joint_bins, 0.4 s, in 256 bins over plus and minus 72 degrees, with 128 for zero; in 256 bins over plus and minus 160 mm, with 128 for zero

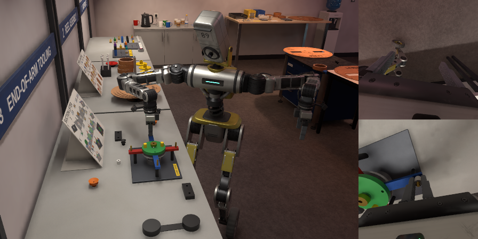R joints 64 68 -69 128 -99 93 121, 339 -259 98, 0 0 -100, -89 -45 0, 16. L joints 87 121 -77 128 -82 98 -74, 199 470 187, 0 0 -100, 99 15 0, 110. Torso joints 389. Base. Camera 1658 371 877, -85 -30 -43, -35 94 2

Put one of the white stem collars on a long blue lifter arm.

128 128 128 128 128 128 128 84 128 128 128 128 128 128 128 255 128 128 128 128
